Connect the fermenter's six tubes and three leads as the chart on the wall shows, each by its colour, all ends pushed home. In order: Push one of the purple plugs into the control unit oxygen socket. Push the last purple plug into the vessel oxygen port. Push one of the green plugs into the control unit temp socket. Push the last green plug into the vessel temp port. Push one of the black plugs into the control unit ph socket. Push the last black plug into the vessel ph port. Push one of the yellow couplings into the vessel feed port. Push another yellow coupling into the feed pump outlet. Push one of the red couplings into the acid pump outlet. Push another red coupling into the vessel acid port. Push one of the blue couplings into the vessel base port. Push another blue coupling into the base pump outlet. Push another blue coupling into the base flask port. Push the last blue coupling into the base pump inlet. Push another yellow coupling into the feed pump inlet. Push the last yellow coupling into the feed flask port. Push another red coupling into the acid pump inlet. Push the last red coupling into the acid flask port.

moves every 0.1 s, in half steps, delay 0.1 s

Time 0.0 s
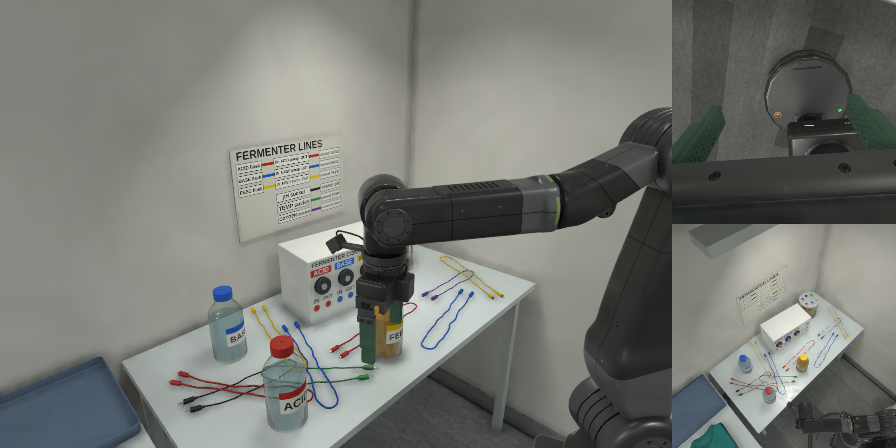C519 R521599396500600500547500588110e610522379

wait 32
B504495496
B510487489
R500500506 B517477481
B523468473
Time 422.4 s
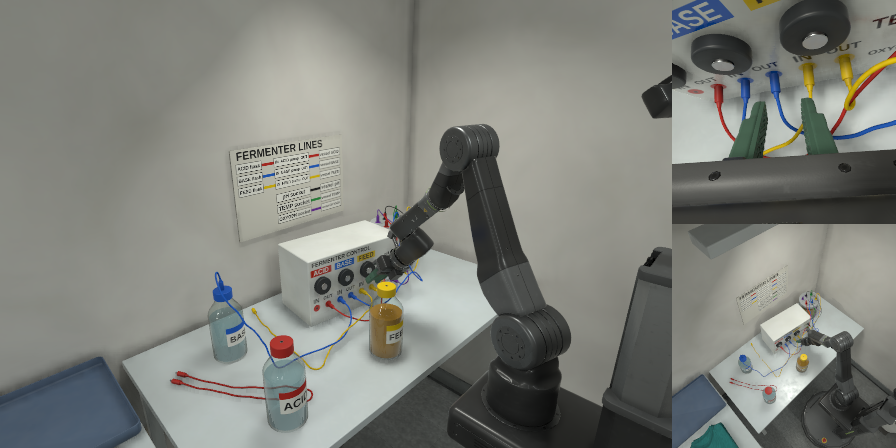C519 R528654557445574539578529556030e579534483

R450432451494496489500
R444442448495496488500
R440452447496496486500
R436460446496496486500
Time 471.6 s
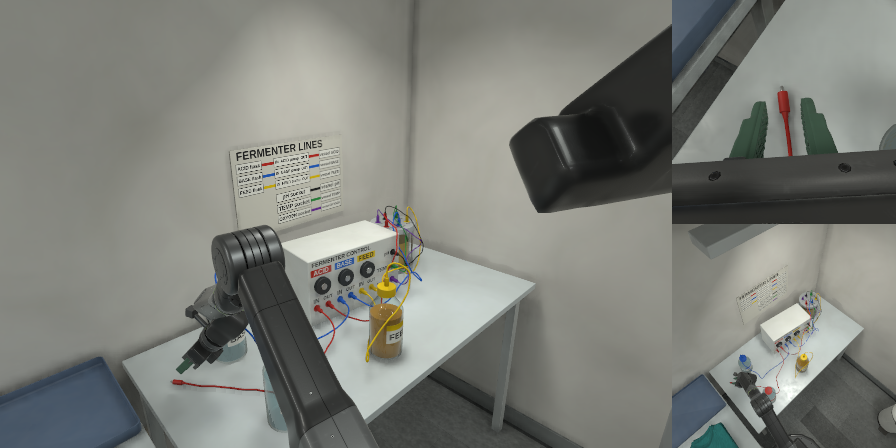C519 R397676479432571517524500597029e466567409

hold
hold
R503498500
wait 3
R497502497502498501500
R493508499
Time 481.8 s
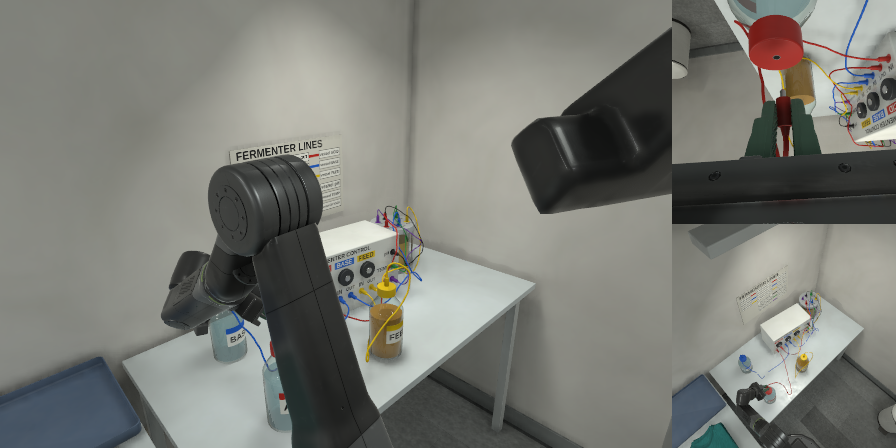C519 R469624450555572543439499579012e483531366

R501508496
R504518493
R504522493
R504520495
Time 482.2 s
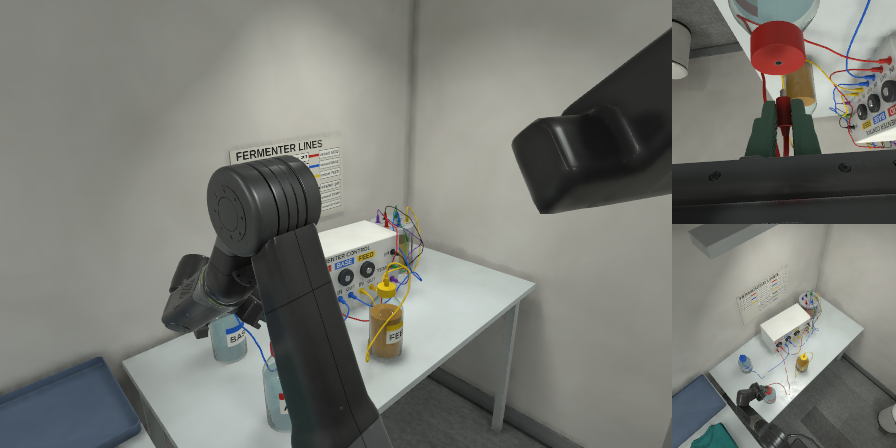C519 R470626449555572543439500579012e482531367

R503520497
R503520497
R501512498
hold
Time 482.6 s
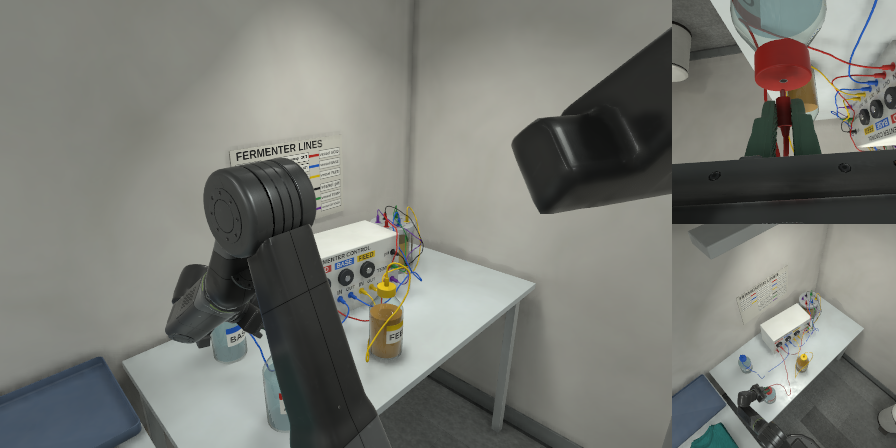C519 R470631449555572543439500579012e481532368

hold
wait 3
R500500497
hold
hold
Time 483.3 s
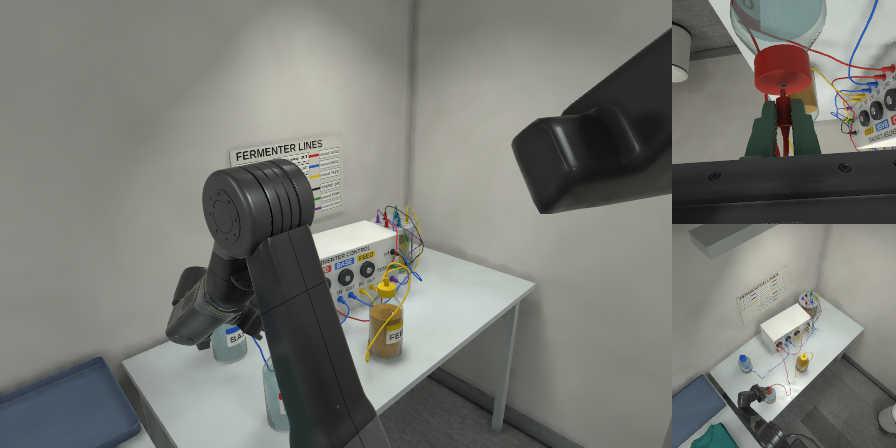C519 R470631449555572543439500579012e481532368

hold
hold
hold
R503498500
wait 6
R501504498
R501508498
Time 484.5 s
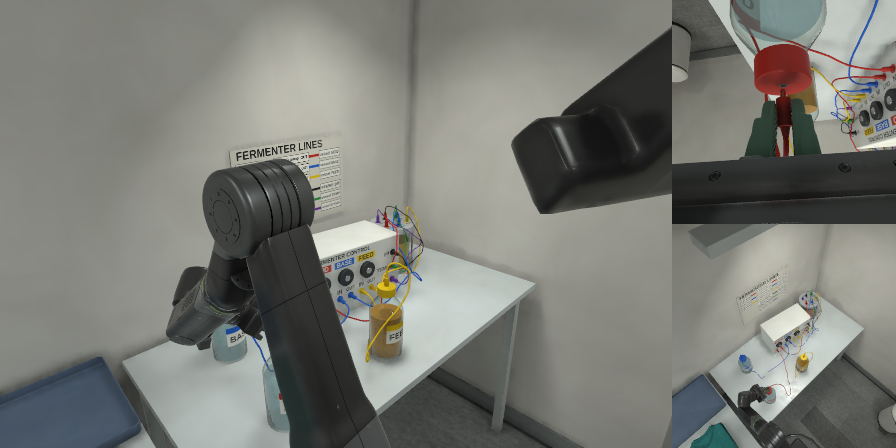C519 R470631449555572543439499579012e481532368

R501508498
R503508497
R503512497
R503512497
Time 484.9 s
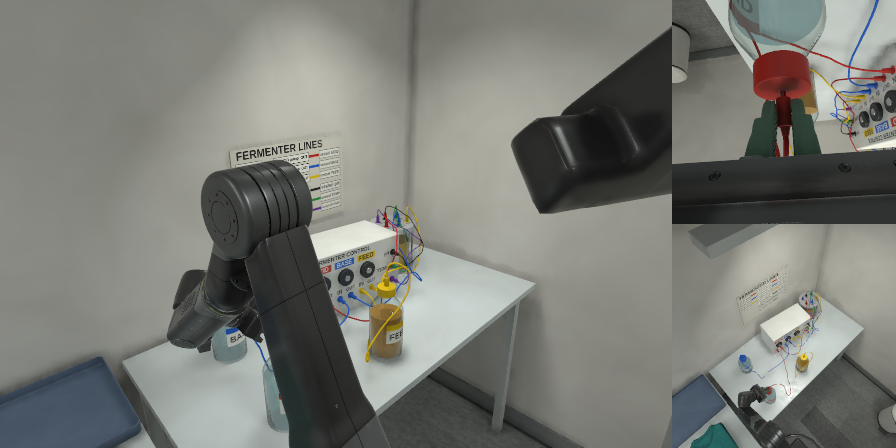C519 R470633449555571543439499579012e480533369

R503510497
hold
hold
R504514498
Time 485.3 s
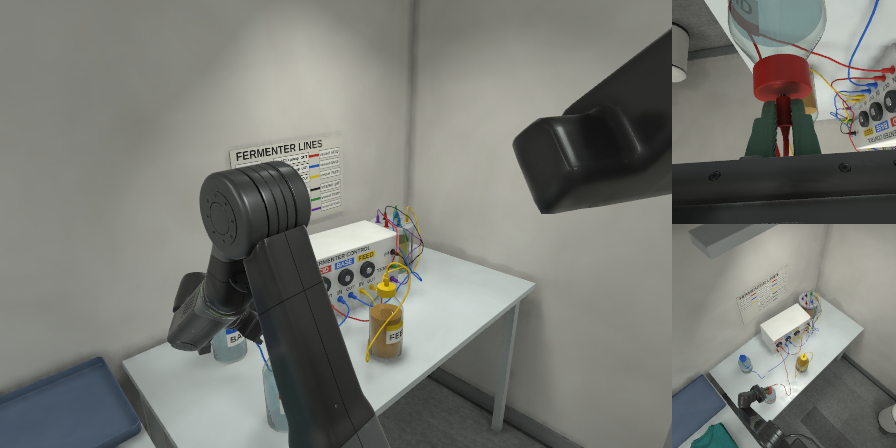C519 R470633449555571544439499579012e479533369

R504518498
R503520497
R503520497
hold
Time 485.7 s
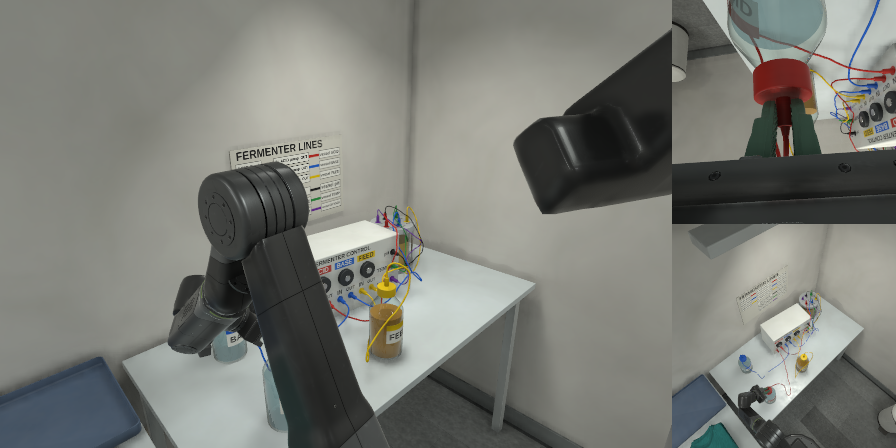C519 R470635449556570544439499579012e478533370

R504522498
hold
hold
R504520498
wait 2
R504514498
R501508498
R503502497
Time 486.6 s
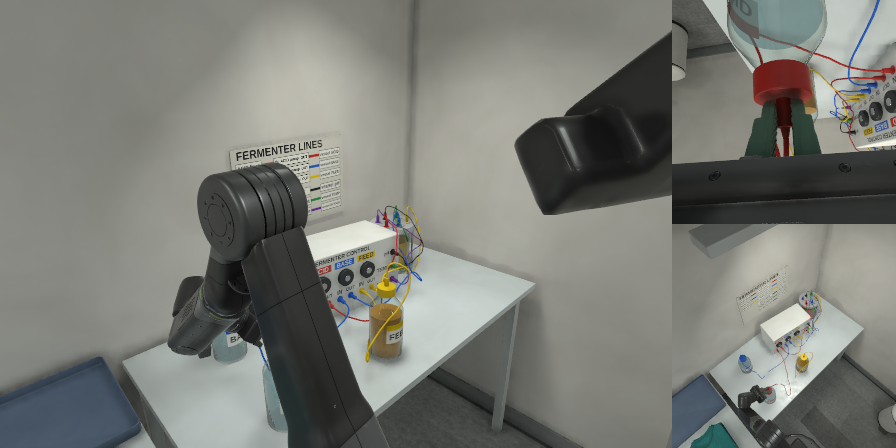C519 R470635449556570544439499579012e479534370

R505498497
R504496495
hold
R503496497
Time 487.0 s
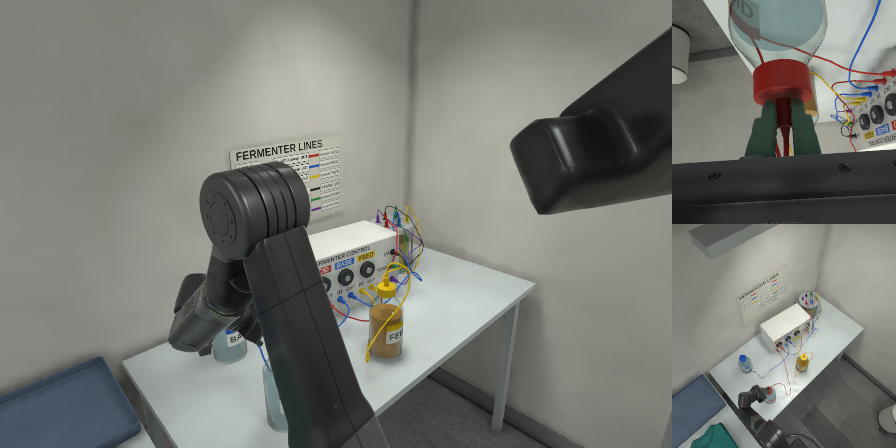C519 R470635449555572543439499579012e480533369

hold
hold
R501498498
R501500498
hold
hold
R503500497498500499537
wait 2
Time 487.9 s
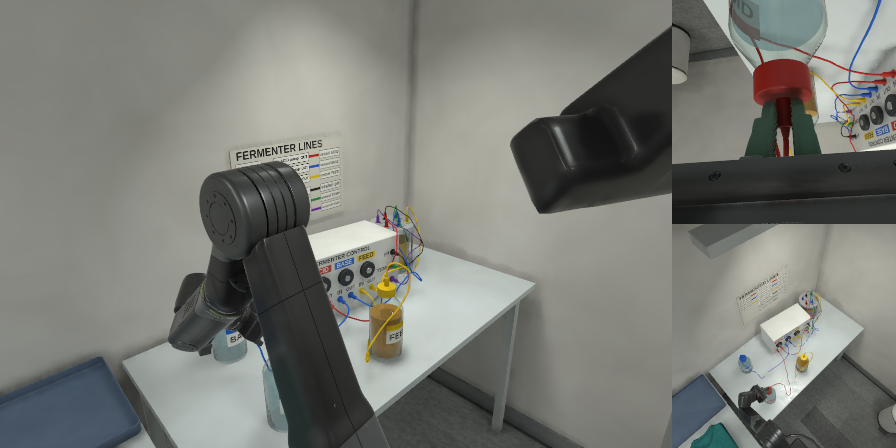C519 R470635449555572543439500579012e479533370

hold
hold
hold
hold
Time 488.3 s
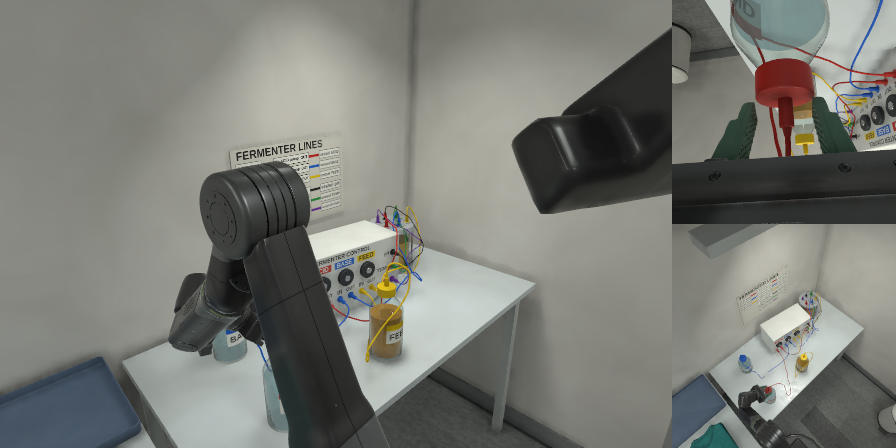C519 R470635449555572542439500579049e479533370

R501500498
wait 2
R498494499
R495488496
R491478492
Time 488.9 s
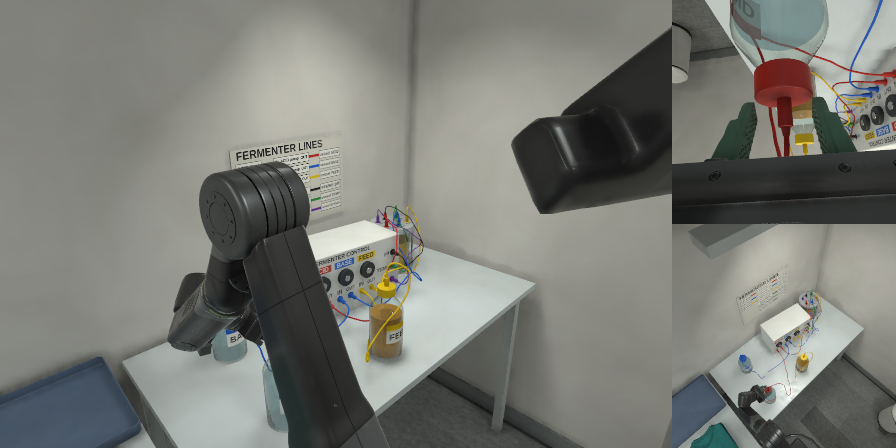C519 R469634449555572542439500579049e479533369

R488466487
R482458484
R479452482
R479450479
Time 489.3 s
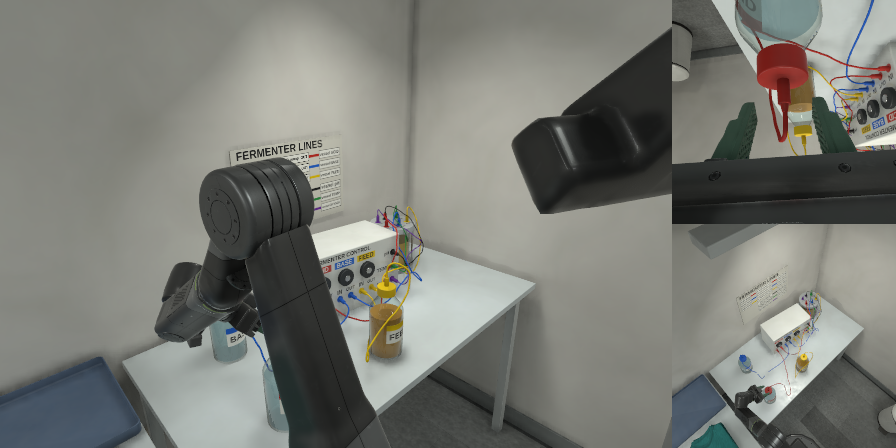C519 R465625446555572542439500579049e481531364

R480450480
R482452481
R479454484
R481456486
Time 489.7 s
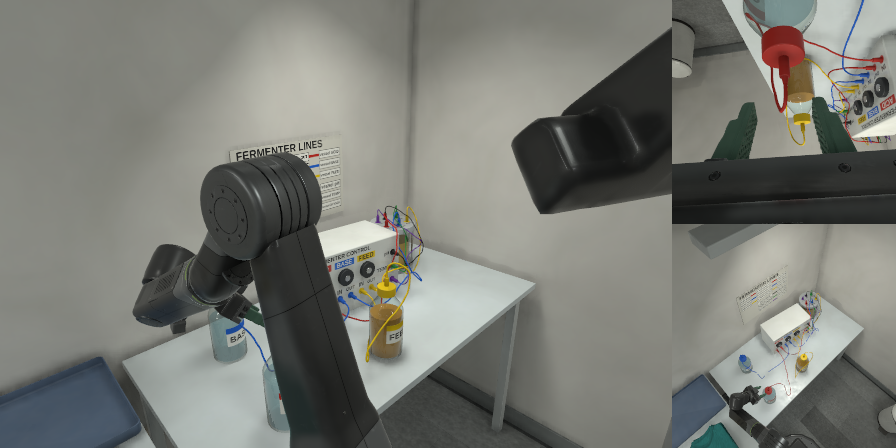C519 R460615442555572543439500579049e484529360

R485462487
R489472491
R495484493
R498492496
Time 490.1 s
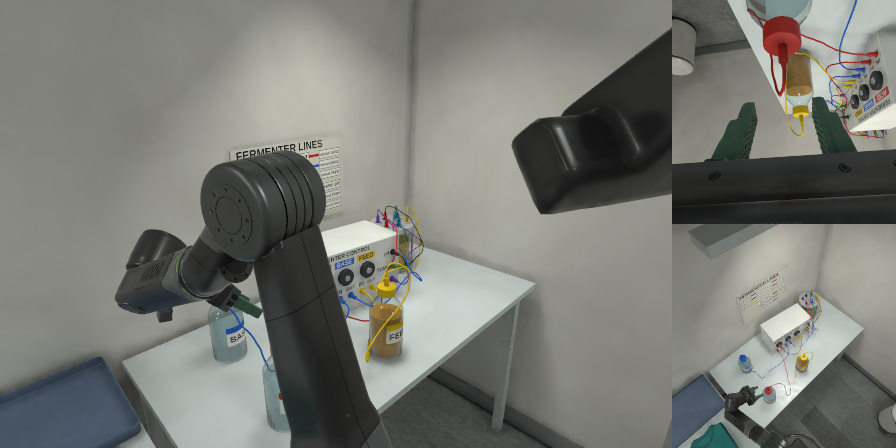C519 R458609440555572542439500579049e485528358

hold
hold
hold
hold
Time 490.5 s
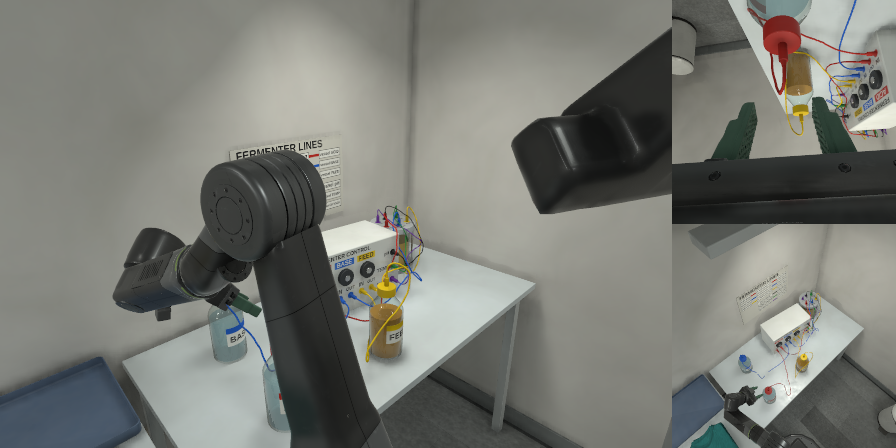C519 R457608439555572542439500579049e485528357

hold
hold
hold
hold
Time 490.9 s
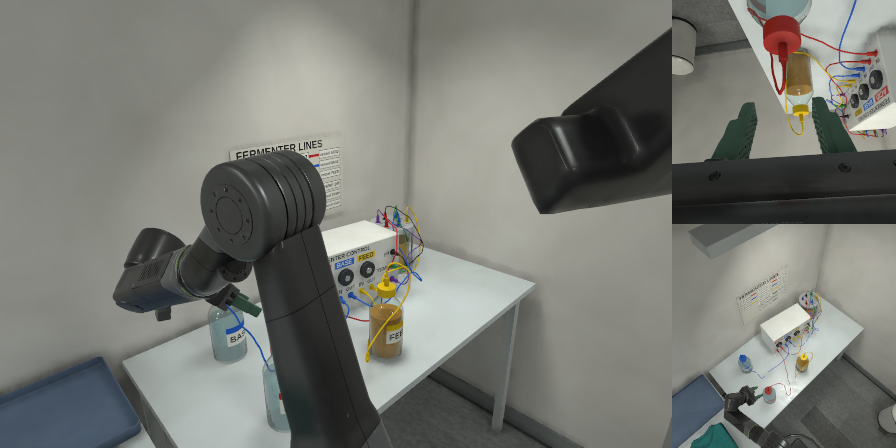C519 R457608439555572542439500579049e485528357

hold
hold
hold
hold
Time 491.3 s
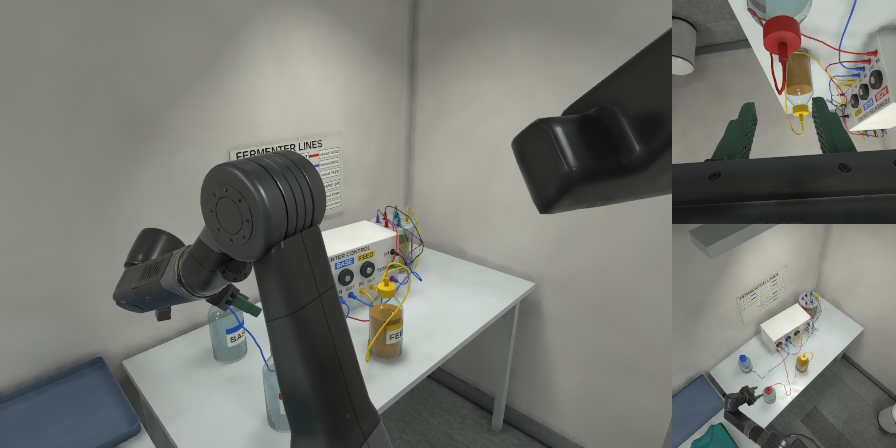C519 R457608439555572542439500579049e485528357

done
